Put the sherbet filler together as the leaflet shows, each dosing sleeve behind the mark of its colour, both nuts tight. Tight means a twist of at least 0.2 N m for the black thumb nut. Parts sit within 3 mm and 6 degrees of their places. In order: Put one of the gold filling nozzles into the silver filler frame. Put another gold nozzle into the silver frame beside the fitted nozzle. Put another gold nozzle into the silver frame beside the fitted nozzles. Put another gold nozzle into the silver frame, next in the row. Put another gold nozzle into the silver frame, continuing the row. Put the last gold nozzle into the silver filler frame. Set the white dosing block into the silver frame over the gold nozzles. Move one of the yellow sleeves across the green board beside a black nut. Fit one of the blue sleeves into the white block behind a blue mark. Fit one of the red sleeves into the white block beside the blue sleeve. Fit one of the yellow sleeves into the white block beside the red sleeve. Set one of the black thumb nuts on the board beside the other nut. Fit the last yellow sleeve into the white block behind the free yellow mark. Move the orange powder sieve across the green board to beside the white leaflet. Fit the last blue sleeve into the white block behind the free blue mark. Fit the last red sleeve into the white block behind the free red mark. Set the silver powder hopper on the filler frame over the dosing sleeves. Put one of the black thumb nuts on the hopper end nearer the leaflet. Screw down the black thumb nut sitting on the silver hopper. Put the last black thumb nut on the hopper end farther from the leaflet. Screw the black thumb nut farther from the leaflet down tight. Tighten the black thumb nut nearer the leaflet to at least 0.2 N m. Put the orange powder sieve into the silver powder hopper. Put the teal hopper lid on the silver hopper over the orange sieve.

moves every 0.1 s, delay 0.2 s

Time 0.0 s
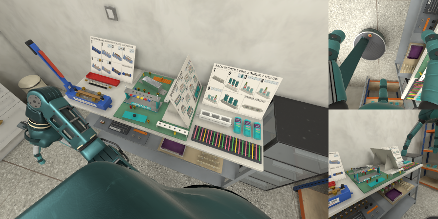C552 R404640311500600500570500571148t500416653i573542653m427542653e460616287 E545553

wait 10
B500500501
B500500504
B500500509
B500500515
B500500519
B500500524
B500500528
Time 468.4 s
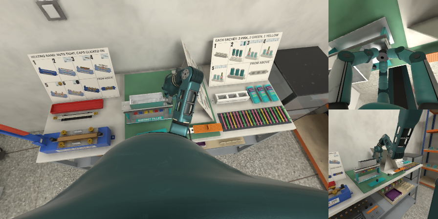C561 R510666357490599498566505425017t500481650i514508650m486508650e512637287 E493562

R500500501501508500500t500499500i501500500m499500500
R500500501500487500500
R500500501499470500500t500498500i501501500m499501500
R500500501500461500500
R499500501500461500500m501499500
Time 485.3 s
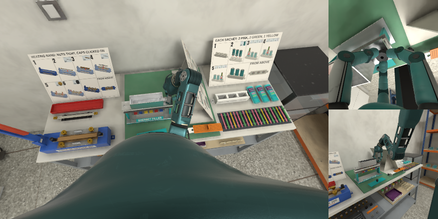C561 R510666357490600499556505417017t500481650i513508650m486508650e511638285 E493562

R499500502500487500500t500499500i501500500m499500500
R500500502500470500500t500498500i501500500m499501500
R500500501500461499500t500498500
R499499501500462500500t500500501
R500500501500476500500t500509497i489493495m512493495
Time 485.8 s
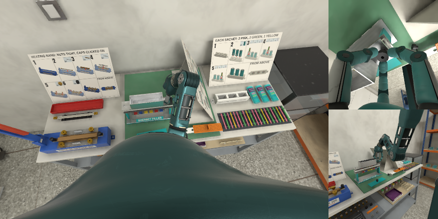C561 R510666357490599500554506416022t500479651i516509651m484509651e511639285 E493562

R500500500500493500500t500519491i478487486m523487486
R500500499500514500500t500525485i469482476m532482476
R500500499500530501500t500521488i473484480m528484480
R501500499500538501500t500515493i479488487m521488487
R501500499500537500500t500511495i484491491m516491491
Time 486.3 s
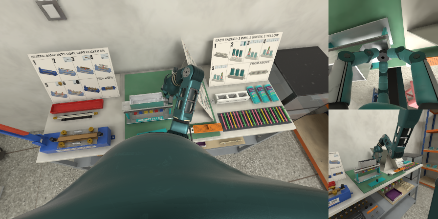C561 R510666357491600498576505435018t500482650i514508650m485509650e513636289 E493562

R501500499500525500500t500504498i494497497m506497497
R501500500500508500500t500500499i501500500m500500499
R501500500500486500500t500499500m499500500
R501500500500470500500t500499500i501501500m499501500
R500499501500461500500t500499500i501501500
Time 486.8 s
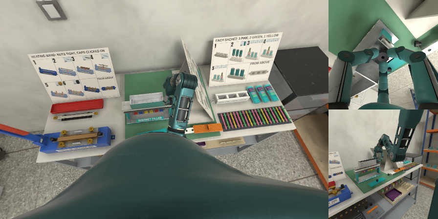C561 R510666357490599502537506407020t500481650i515509650m484509651e510640282 E493562

R499499501500462500500i499500500m501499500
R499499501500476500500t500509497i488493494m513493494
R500500500500493500500t500519491i476486485m524486485
R500500499500514500500t500521489i474485482m527485481
R500500499500530500500t500515492i480488487m521488486
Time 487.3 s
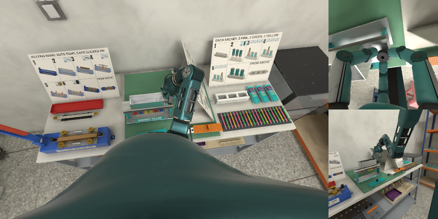C561 R510666357491600497580506440021t500480650i516509650m484509651e513636290 E493562

R499500498500538501500t500516492i479488487m523487485
R499500498500538501500t500518490i476486483m526485482
R499500499500525500500t500521488i473485480m529483479
Rt500523487i472484479m530483477
R499500500501502500500
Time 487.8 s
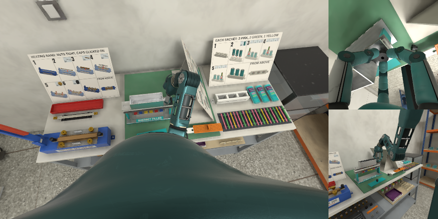C561 R510666357489599501545506411018t500482650i514508650m485509650e510639283 E493562

Rt500520489i474486482m527484480
R499500499500500500500t500522487i472484479m530483477
Rt500520489i474486482m528484480
Rt500515492i479489487m523487485
Rt500513493i482490489m519489488
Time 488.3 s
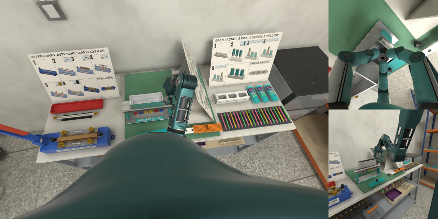C561 R510666357490599503537507407017t500483650i514508650m485509650e509640282 E493562

Rt500505498i494496497m507496497
Rt500499500i501500500m499500500
hold
R500500499t500499500i501501500m499501500
Rt500499500m499501500
hold
Rt500499499
Ri500500499
Rt500500499
R500499500
R500496500
R500492500t500501500
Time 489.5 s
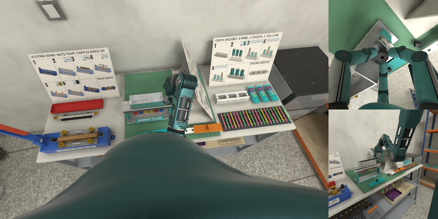C561 R510666357490599502537506407024t500479650i517510650m482510651e509640282 E493562

R500489500
R500489500i501500501m499501500
R500493500t500498502i503502502m497502501
Rt500496502i504503502
R500499500t500496502i504502502m497502501
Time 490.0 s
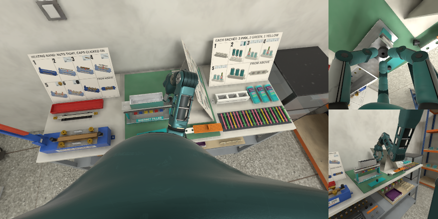C561 R510662357490599503537506407024t500479650i517510650m482510651e510639283 E493562

Rt500497501i503502501
R500498499m498501501
R502492497500499499500
R504487492501496499500t500496500i503502500m497502500
R508488483502491497500i504502500m496502500
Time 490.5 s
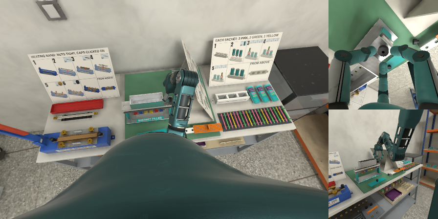C561 R510661356490599503537506407033t500475652i521512652m479512652e510639284 E493562

R512495472502486494500
R515507465502482492500
R517520463502481491500
R515532467502480491500
R513540473501481491500
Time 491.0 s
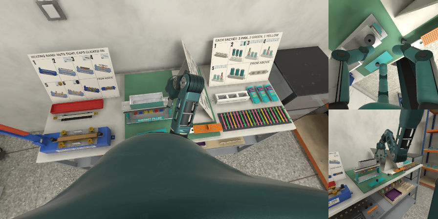C561 R515658346497600505553506416041t500471652i525514652m475515652e511641278 E493562

R511547483499483492500
R510549491498486493500
R507546498498490495500
R504539502498494496500
R502529503499497498500
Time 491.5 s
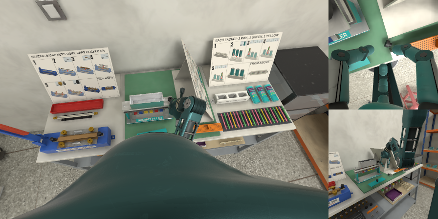C561 R522679335510599507577497437042t500471652i525515652m474515652e507646263 E493562

R501519501
R500510499
R500503499500500500500
R500500500
hold
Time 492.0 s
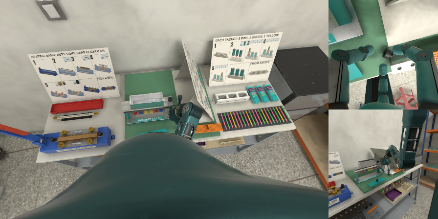C561 R524693335513599506581493441042t500471652i525515652m474515652e506646261 E493562

hold
hold
R500505498
R500510497500500499500
R500512497
R499511498
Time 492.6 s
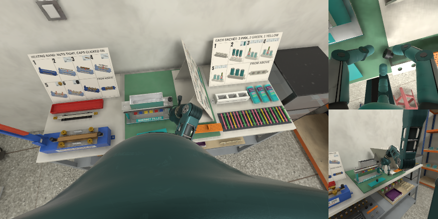C561 R524694334513599506581493441042t500471652i525515652m474515652e506646261 E493562

R499511499
R500509500
R500506500
hold
R500500500
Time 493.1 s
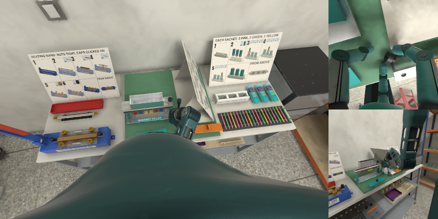C561 R524699334513599506581492441042t500471652i525515652m474515652e506646259 E493562

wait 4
R501500499t500502500i498499500m502499500
R501500499499500500500i497498499m503498499
R501500499t500505499i493496498m507496498
R501500499t500503500i497498500m503498500
Rt500500501i501500500m500500501
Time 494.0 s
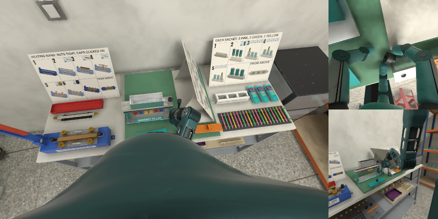C561 R524700334513599505581492441039t500473652i524514652m476514652e506646259 E493562

Rt500503499i497498499m503498499
Rt500503501i498499501m502499501
Rt500504500i498499501m503498500
R501500500t500503501i499499502m502499501
Rt500505500i497498500m504498500
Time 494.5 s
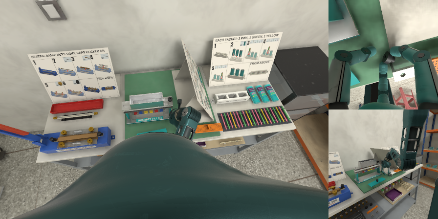C561 R524700333513599505581492441031t500476652i521512651m480512651e506646259 E493562

Rt500505500i496498500m504498500
Rt500505500i500500499m499500500
Rt500505500
Rt500505500
Rt500505500
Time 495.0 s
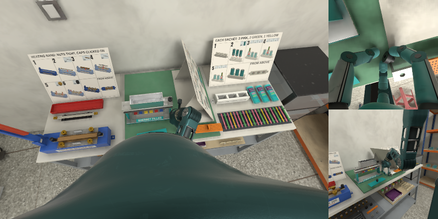C561 R525700333513599505581492441023t500483652i519511653m482510653e506646259 E493562

Rt500505500i501500501
Rt500505500
Rt500505500
Rt500505500
Rt500503498i494497498m505497498
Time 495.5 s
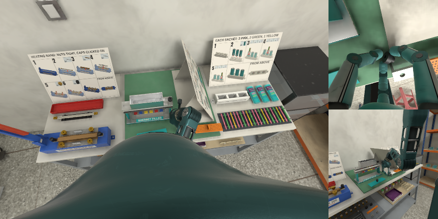C561 R525700333513599505581492441020t500491653i520512653m481511652e506646259 E493562

Rt500502500i497498500m502499500
Rm504498500
Rt500502500i496498499m503498499
Rt500505497i492495496m507496496
Rt500508495i488493493m510494494
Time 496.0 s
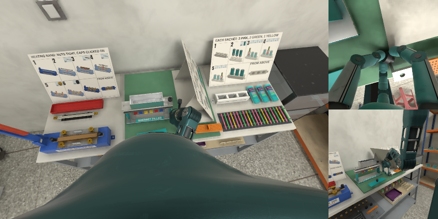C561 R525700333513599505581492441015t500495652i519511653m482511653e506646259 E493562

hold
Rt500505497i490494495m510494495
hold
Rt500504498
hold
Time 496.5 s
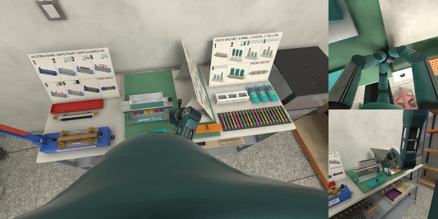C561 R525700333513599505581492441011t500498650i518510652m483510652e506646259 E493562

hold
hold
hold
R500501500
hold
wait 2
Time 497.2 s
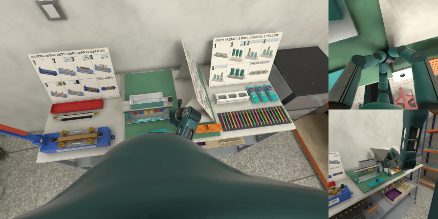C561 R525700333513599505581492441012t500498651i518510652m483510652e506646259 E493562

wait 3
R499495499
R498490499i489495495
R497486499i489496495m511494495
R497485499i489496496m511495495
R497484500i489496496
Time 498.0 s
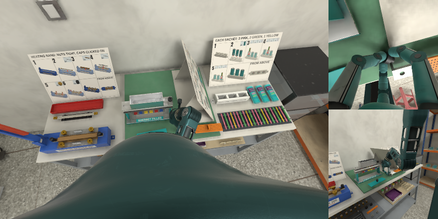C561 R524698333513599505581492441012t500498651i518510652m483510652e506646259 E493562

R497486500i489496495
R498491500i489496495m511495495
Ri489496495m511495495
Ri489496495m511495495
Ri489496495m511495495
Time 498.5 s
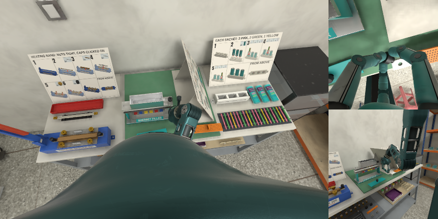C561 R523691333514599505581492441012t500498651i518510652m483510652e506646259 E493562

R500498500500499499500i489496495m511495495
R500491500501495496500i489496495m511495495
R500482500502489491500i489496495m511495495
R498474499503483485500i489496495m511495495
R496468499503478480500i489496495m511495495
R494467500502476478500i489496495m511495495
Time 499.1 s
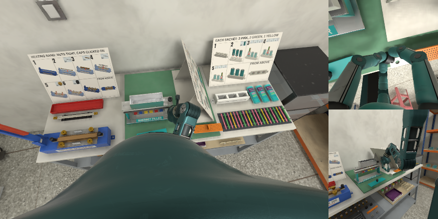C561 R523687333519598508584488447011t500498651i518510652m483510652e505646259 E493562

R492471500501476477500i489497495m511495495
R491477500500477477500i489497495m511495495
R491481499499478476500t500503498i489497495m511495494
R491484500499478476500i489497495m511495494
R491486501498478475500i489497495m511495494
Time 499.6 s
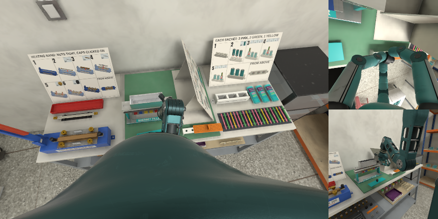C561 R521672333548584525588455482011t500498651i518510652m483510652e503646257 E493562

R490488501498479475500i489497495m511495495
R489489501497479474500i489497495m511495495
R490489502497479474500i489497495m511495495
R490489503496480474500i489497496m511495495
R490488503495480474500i489497496m511495495
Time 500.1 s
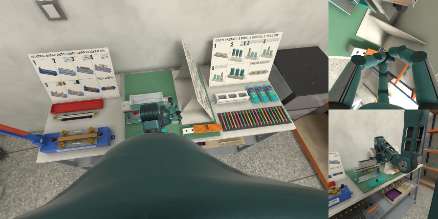C561 R516664334566559546560421514012t500498650i518510652m483510651e501647253 E493562

R489488503495480473500i489497496m511495495
R489488503494480472500i488497496m511495495
R487488503493481472500i488497496m511495495
R486488504492482472500i488497495m511495495
R484488505491482471500i488497495m512495495
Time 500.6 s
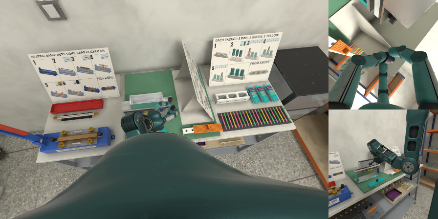C561 R511657336567531568508406534012t500498650i518510652m483510651e502647249 E493562

R483489505490482470500i488497495m512495495
R482489505489483469500i488497495m512495495
R481489506488484469500i488497495m512495495
R479489506488486468500i488497495m512495495
R477490505486487467500i488497495m512495495
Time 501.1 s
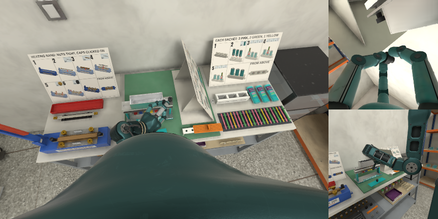C561 R503651339555513583455421542011t500498650i518510652m483510651e503647248 E493562

R475491504485488467500i488497495m512495494
R473492504484490467500i488497495m512495494
R471493503484491466500t499503499i488497495m512495494
R468494503484493465500i488497495m511495495
R466495503483494464500i488497495m511495495
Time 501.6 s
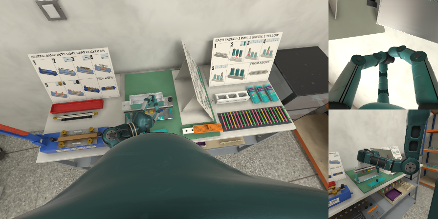C561 R489646341537508592410477538011t500498650i518510652m483510651e500647251 E493562

R465496503483495464500i488497495m511495495
R466498503484495464500i488497495m511495495
R467501503484495464500i488497495m511495495
R467503504484495464500i488497495m512495495
R467505505485495464500i488497495m512495495
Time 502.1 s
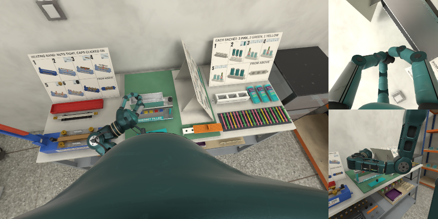C561 R474643343534512593412539527011t500498651i518510652m483510651e492646256 E493562

R467508506485495464500i488497495m512495494
R469514507485495464500i488497495m512495494
R472519508485495465500i488497495m512495494
R480527508487495469500i488497495m511496495
R488531507490495475500i488497495m511496495
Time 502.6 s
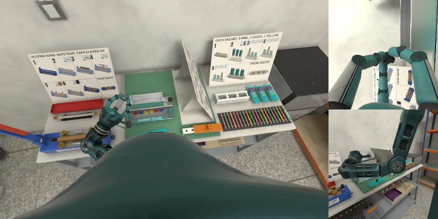C561 R455647345536515592460592501011t500498651i518510652m483510651e484644260 E493562

R495529504494496485500t499502499i488497495m511496495
R499521502497498494500i488497495m512495495
R501512500i488498495m512495495
Rt499502499i488498495m512495495
Rt499502499i488498495m512495494
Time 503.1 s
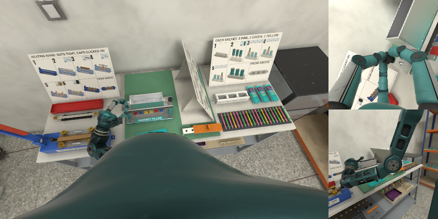C561 R449660348536515592497599486011t500498651i518510652m483510651e480643262 E493562

Rt499502499i488498495m512495494
Rt499502499i488498495m512495494
R499501499501500501500t499502499i488498495m512496495
R499502499t499502499i488498495m511496495
R499503499502500501500t499502499i488498495m511496495
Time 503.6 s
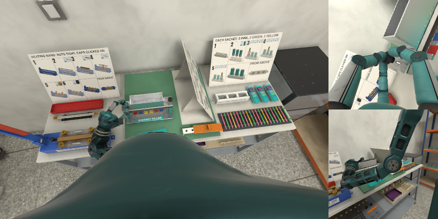C561 R449661348536515592497599485011t500498651i518510652m483510651e480643262 E493562

R499503499i488498495m512496494
R499504499501500501500t499502499i488498495m512496494
R500504500t499502499i488498495m512496494
R500504500t499502499i488498495m512496495
R500504500t499502499i488498495m511496495
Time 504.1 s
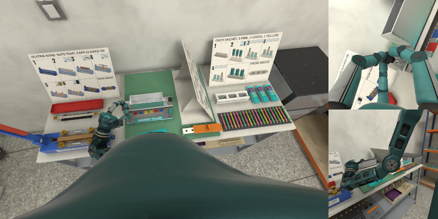C561 R449663347536513592495599488011t500498651i518510652m483510651e478643262 E493562

R500504500i488498496m511496495
R500500501i488498496m511496495
Ri488498496m511496495
Rt499503498i488498495m512495494
Ri488498495m512495495
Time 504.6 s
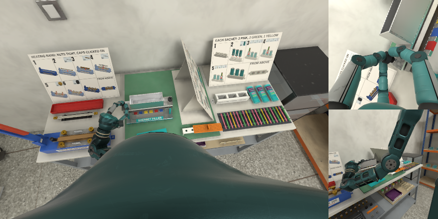C561 R448663347536513593495599488012t500497651i518510652m483510651e477642263 E493562

Ri488498495m512496495
Rt499502499i488498495m511496495
Rt499502499i488498495m512496495
R500500500t499502499i488498495m512496495
Rt499502499i488498495m512496495
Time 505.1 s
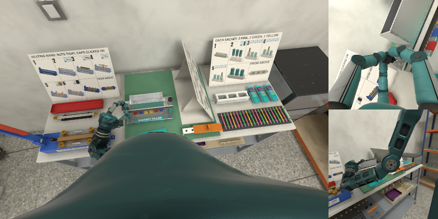C561 R448663347536513592495599488012t500498651i518510652m483510651e478642263 E493562

Rt499502499i488498495m512496495
Rt499502499i488498496m512496495
Rt499502499i488498496m512496495
Rt499502499i488498495m512496494
Rt499502499i488498495m512495494
Rt499502499i488498495m512495494
